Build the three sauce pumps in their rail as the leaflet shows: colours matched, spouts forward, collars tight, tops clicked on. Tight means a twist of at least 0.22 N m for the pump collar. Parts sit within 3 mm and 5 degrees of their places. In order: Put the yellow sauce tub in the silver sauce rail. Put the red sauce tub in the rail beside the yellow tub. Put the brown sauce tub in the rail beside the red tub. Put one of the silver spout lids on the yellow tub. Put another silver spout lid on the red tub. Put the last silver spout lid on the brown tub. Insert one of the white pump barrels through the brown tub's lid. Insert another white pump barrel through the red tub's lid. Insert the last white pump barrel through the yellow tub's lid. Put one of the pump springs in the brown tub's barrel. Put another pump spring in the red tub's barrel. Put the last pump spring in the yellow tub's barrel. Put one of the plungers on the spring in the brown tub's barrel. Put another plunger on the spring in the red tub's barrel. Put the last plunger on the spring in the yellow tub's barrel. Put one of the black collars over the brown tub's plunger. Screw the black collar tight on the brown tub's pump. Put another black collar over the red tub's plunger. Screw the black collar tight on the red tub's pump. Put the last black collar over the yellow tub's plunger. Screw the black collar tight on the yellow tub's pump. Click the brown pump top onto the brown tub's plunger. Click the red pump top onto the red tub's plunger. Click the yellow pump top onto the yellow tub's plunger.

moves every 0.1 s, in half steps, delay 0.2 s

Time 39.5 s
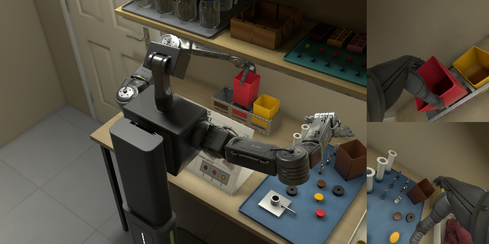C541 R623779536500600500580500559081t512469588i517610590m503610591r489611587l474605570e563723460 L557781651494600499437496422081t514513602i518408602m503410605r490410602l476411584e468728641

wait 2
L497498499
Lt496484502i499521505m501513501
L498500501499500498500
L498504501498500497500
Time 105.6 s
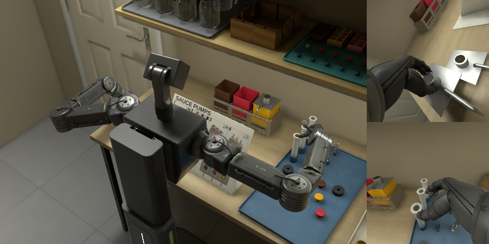C541 R606792567458571557580500560048t513509605i520570606m505569605r491534555l482533550e570758462 L415819657500600500408500462027t513482604i521442606m505442605r492464547l482465543e353773586

L600444525502496499500e523480591
L600442525502496499500
L599444523
L600444520502496499500
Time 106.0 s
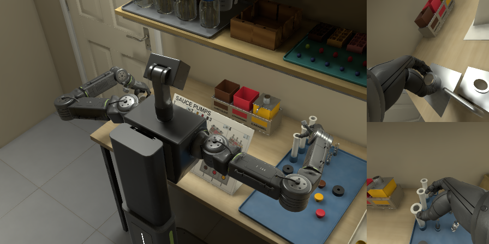C541 R607792567458571557580500560048t513509605i520570606m505569605r491534555l482533550e570758462 L431809661499600500408499460027t513482604i521441606m505442605r492464547l482465543e356769600

L600448516
L603452509501496497500
L605456501
L606460496
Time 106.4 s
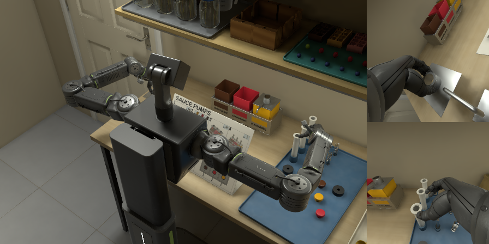C541 R607792567458571557580500560048t513509605i520570606m505569605r491534555l482533550e570758462 L448800665499600500409499458027t513482604i521441606m505442605r492464547l482465543e362763616

L608462495500498500500
L608462499e582450577
L610460503502496499500t504473491i497516495
L610462503
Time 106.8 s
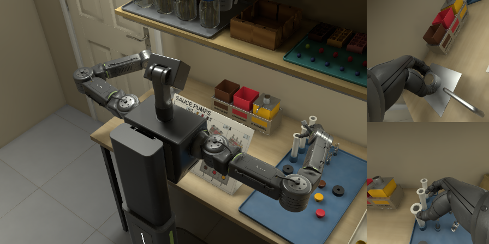C541 R607792567458571557580500560048t513509605i520570606m505569605r491534555l482533550e570758462 L467794665500600500410499457027t513482604i521441606m505442605r492464547l482465543e373756631

L610464498
L610472494
L609480487499500498500e601460543
L610490486e605464536
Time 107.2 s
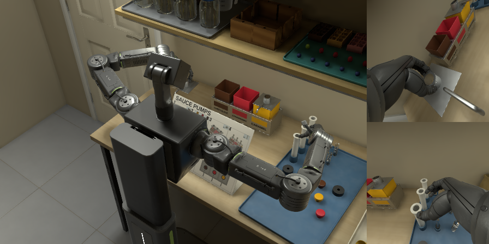C541 R607792567458571557580500560048t513509605i520570606m505569605r491534555l482533550e570758462 L486788666499600500410500456027t513482604i520441606m505442605r492464547l482465543e388748642

L612496485499502498500e609468531
L615502486501504497500e610478526
L612504485501504497500e612484520
L610506486501504497500e610490514
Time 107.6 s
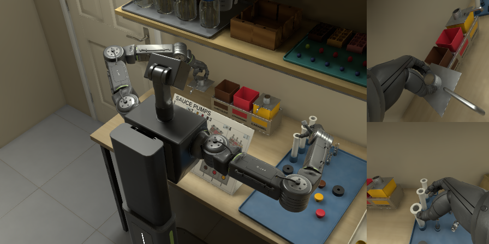C541 R607792567458571557580500560048t513509605i520570606m505569605r491534555l482533550e570758462 L505787664500600499410499456027t513482604i520441606m505442605r492464547l482465543e406742649

L609506485e611494507
L609508485501504497500e612498502
L611508484501504497500e613502494
L613508483501504497500e614506489
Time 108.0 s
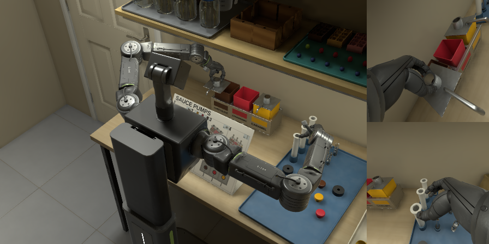C541 R607792567458571557580500560048t513509605i520570606m505569605r491534555l482533550e570758462 L524788661500600499409500458027t513482604i520441606m505442605r492464547l482465543e425739652

L613508483e614510482
L604510481501504497500e607512477
L588512476
L568516474
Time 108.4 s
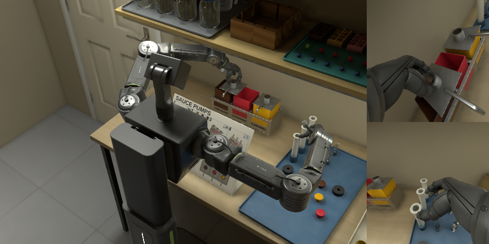C541 R607792567458571557580500560048t513509605i520570606m505569605r491534555l482533550e569758462 L544790658500600499408500460027t513482604i520441606m505442605r492464547l482465543e444740651

L548514474
L529510478
L514506487
R496498500
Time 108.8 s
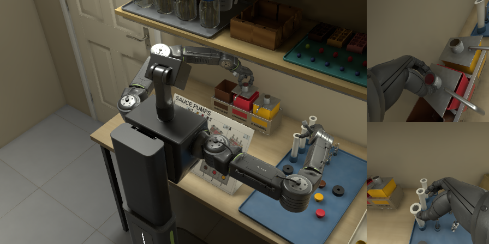C541 R607792567458571557580500560048t513509605i520570606m505569605r491534555l482533550e569758462 L556793654501600499408500461027t513482604i520441606m505442605r492464547l482465543e457742647

hold
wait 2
Lt502474491
L495496499
L493496500
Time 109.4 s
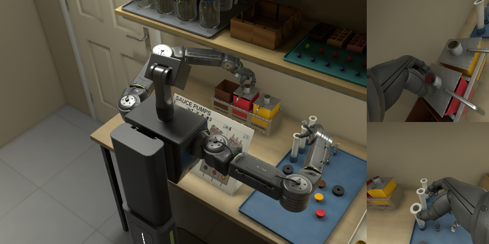C541 R607792567458571557580500560048t513509605i520570606m505569605r491534555l482533550e569758462 L557793653501600499408501461027t513482604i520441606m505443605r492464547l482465543e460742646

hold
hold
hold
hold
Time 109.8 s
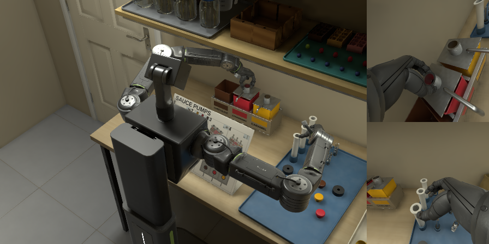C541 R607792567458571557580500560048t513509605i520570606m505569605r491534555l482533550e569758462 L557793653501600499408501461027t513482604i520441606m505442605r492464547l482465543e459742646

L496498498497500499500
L495498499492500498500
L495498499491500496500
L495500499
L495502499
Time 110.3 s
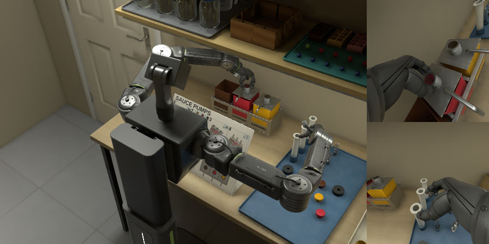C541 R607792567458571557580500560048t513509605i520570606m505569605r491534555l482533550e569758462 L557793653502600497408500461027t513482604i520441606m505442605r492464547l482465543e459743646

L496504498
L496504498498500501500
L497506499
L497506499
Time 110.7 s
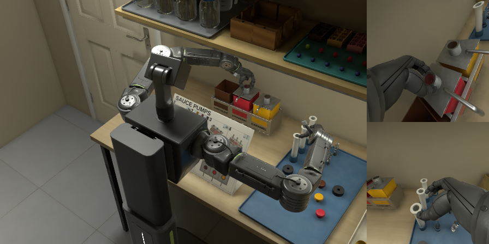C541 R607792567458571557580500560048t513509605i520570606m505569605r491534555l482533550e569758462 L557794652503600495408501461027t513482604i520441606m505442605r492464547l482465543e458744647

L497506499
L497506499
L496506498
L495506499
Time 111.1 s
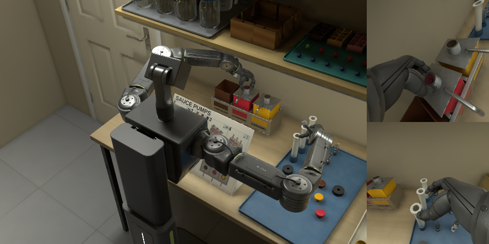C541 R607792567458571557580500560048t513509605i520570606m505569605r491534555l482533550e569758462 L557795652502600494408500461027t513482604i520441606m505442605r492464547l482465543e458744647

L495506499i497517494
L496506500
L496506500m501510497
L496506500
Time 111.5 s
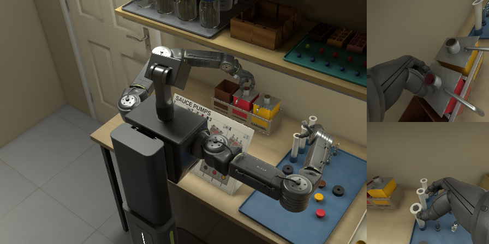C541 R607792567458571557580500560048t513509605i520570606m505569605r491534555l482533550e569758462 L557797652503600494408500461027t513482604i520442605m505443605r492464547l482465543e458745647

L497498499
hold
L497498499
hold
hold
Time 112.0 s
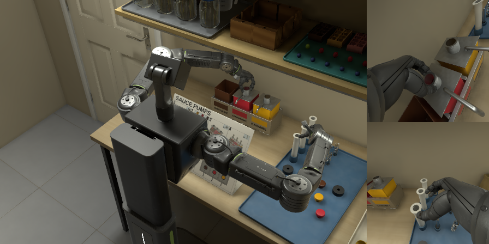C541 R607792567458571557580500560048t513509605i520570606m505569605r491534555l482533550e570758462 L557797652503600494408500461027t513482604i520442605m506442605r492464547l482465543e458745647

hold
Lt501485497i499509498m500506499
Lt500499500i500501500m500501500
Lt500501500i500499500m500499500
Lt500501500i500498500m500498500
Lt500501500i500498500m500498500
Lt500502500i500498500m500497500
Lt500507500i500493500m500492500r500501502l500501502
Lt500507500i500492500m500491500r500501503l500502505
Ll500501503
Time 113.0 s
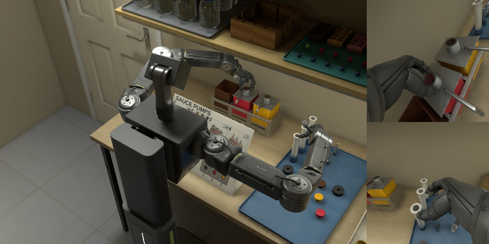C541 R607792567458571557580500560048t513509605i520570606m505569605r491534555l482533550e569758462 L557797652502600494408500461035t513485605i520438606m506439606r492464547l482465543e458745647

Lt500502500r500501505
Ll500500501
Lr500500504
Lr500500502
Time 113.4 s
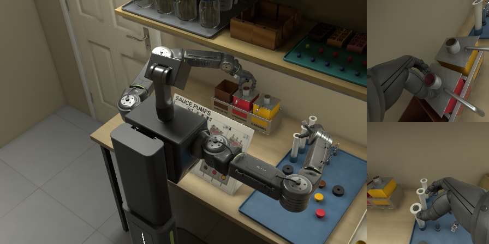C541 R607792567458571557580500560048t513509605i520570606m505569605r491534555l482533550e569758462 L557797652502600494408500461048t513492605i520431606m506430606r492466552l482467546e458745647

Ll501500501
Ll501500501
Ll500500501
Ll500500501
Ll500500502
L496496500
L496482500503502501500
L491466501505502501500
L477454504508502502500
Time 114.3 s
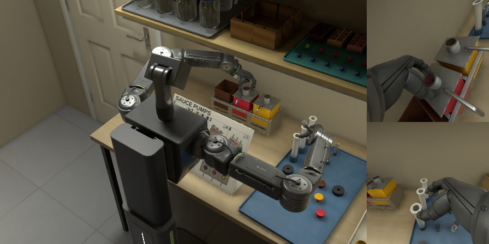C541 R607792567458571557580500560048t513509605i520570606m505569605r491534555l482533550e569758462 L557797652502600494408500461049t512492605i520431606m506430606r492466555l482467550e458745647

L458450508511502503500
L430466511508500502500
L408484512504496502500
L390502518501494502500e402490523
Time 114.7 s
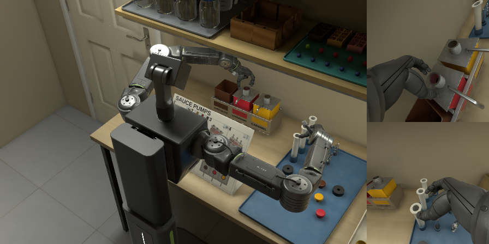C541 R607792567458571557580500560048t513509605i520570606m505569605r491534555l482533550e569758462 L554791653501600498407500462049t513492605i520431606m506430606r492466555l482467550e456742648

L382510520498492501500e396496519
L380514521498492501500e391502515
L380514521498492501500e389508509
L380516521
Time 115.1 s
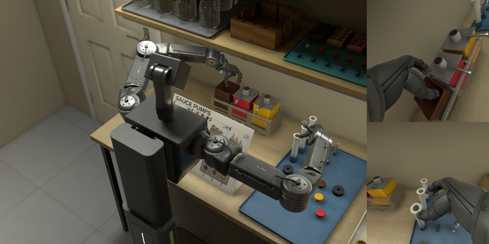C541 R607792567458571557580500560048t513509605i520570606m505569605r491534555l482533550e569758462 L537789656501600500409501460049t513492605i520431606m506430606r492466555l482467550e440740651

L382516520499494503500
L381516519
L380518517
L381522510498504501500
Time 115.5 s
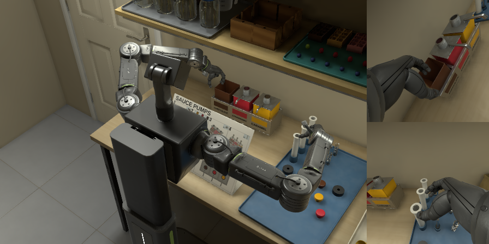C541 R607792567458571557580500560048t513509605i520570606m505569605r491534555l482533550e570758462 L518792660501600500410501456049t513492605i520431606m506430606r492466555l482467550e421741652

L383528501498512501500
L384532492500520500500
L386534483500528500500
L385534482500532500500
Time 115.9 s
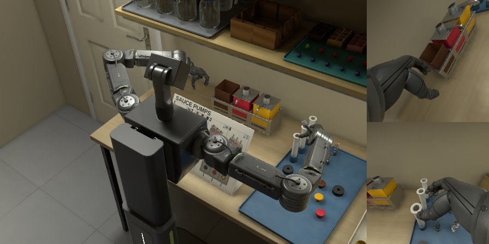C541 R607792567458571557580500560048t513509605i520570606m505569605r491534555l482533550e570758462 L499795662501600500410501457049t513492605i520431606m506430606r492466555l482467550e402746649

L385536482499534503500
L386538483499534503500
L386540483498534501500
L387540481498532501500
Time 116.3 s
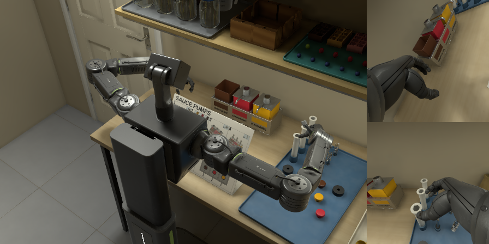C541 R607792567458571557580500560048t513509605i520570606m505569605r491534555l482533550e570758462 L480801659501600501404501473049t513492605i520431606m506430606r492466555l482467550e383753639

L385536477498532501500
L387534473498530501500e435532417
L390534470500528500500e442534413
L394534462e445534407
